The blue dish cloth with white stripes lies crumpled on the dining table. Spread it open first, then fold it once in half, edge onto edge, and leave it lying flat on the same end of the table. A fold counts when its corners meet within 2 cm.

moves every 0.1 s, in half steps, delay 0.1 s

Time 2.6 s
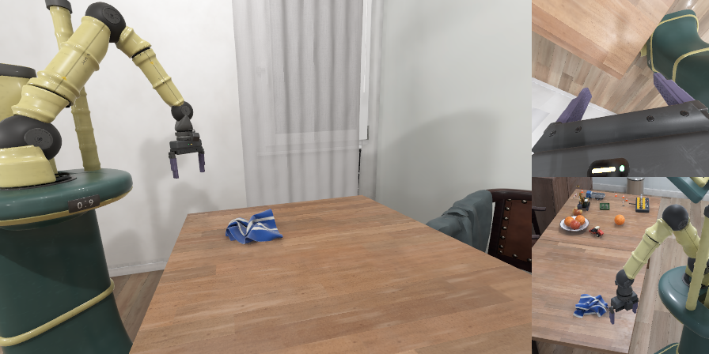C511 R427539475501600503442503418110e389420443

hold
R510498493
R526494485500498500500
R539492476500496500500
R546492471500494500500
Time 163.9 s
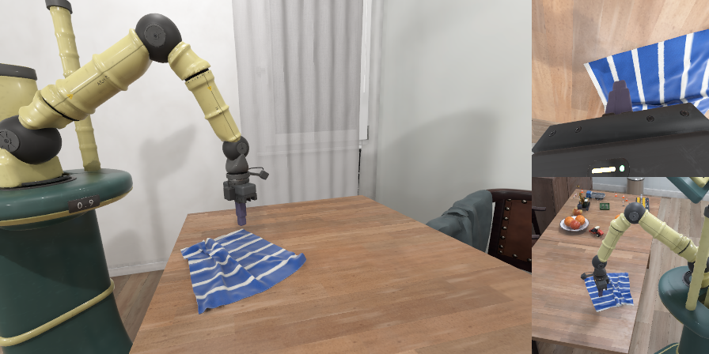C511 R477570426498600501564502423000e441446402

R490514550500494500500
R490516543500494500500
R492518534500496500500
R494526526
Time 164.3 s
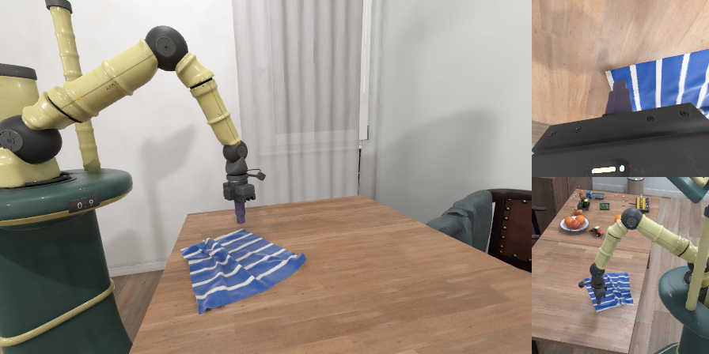C511 R475574436498600501567502426000e441449411

R495530518502498499500
R495522511
R499506503500500500500
hold
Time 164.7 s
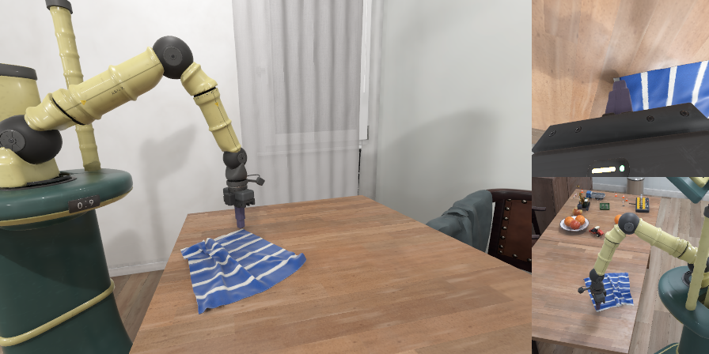C511 R475579440498600502568502427000e443453415

hold
R498500501
R498504501
R499510498
R502512499
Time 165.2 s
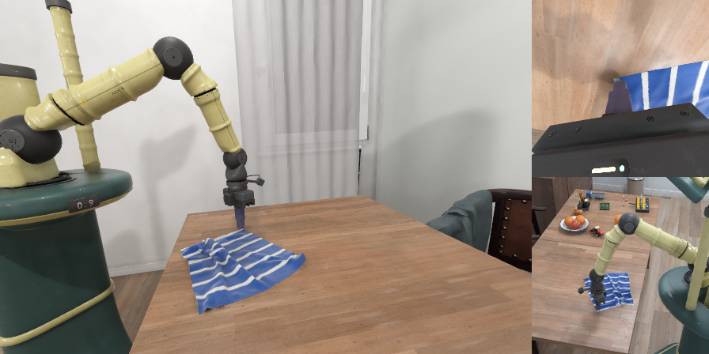C511 R475580440498600501568502427000e443454415

R500510500
R500510500
R500510500
R501510502
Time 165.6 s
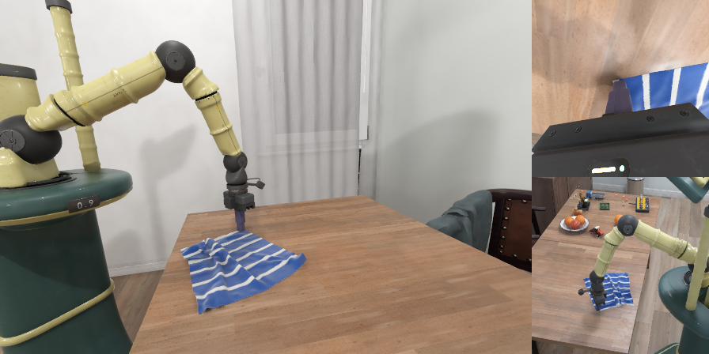C511 R475582439498600501568502427000e444456416

R500500500
hold
hold
hold
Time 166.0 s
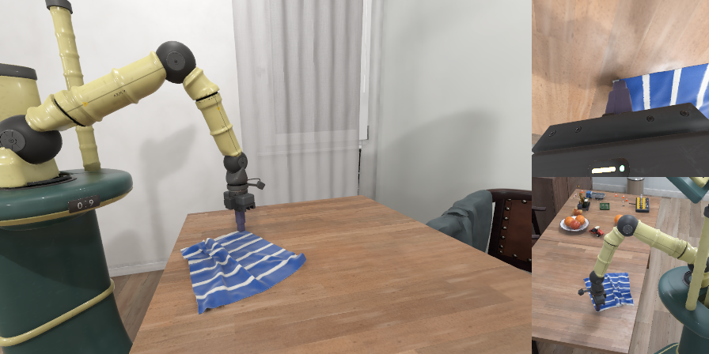C511 R475582439498600501568502427000e444456416

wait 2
R501500502
R505500504500502500500
R510502508
R514502510500504500500
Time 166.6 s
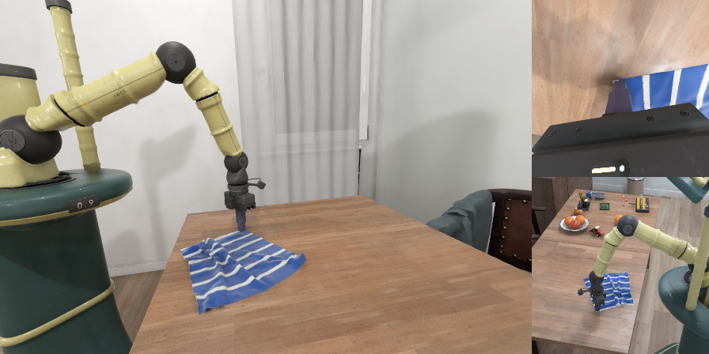C511 R476582440498600501567502426000e444456416

R515502512500504500500
R517502510500504500500
R517502510500506500500
R520502511500506500500
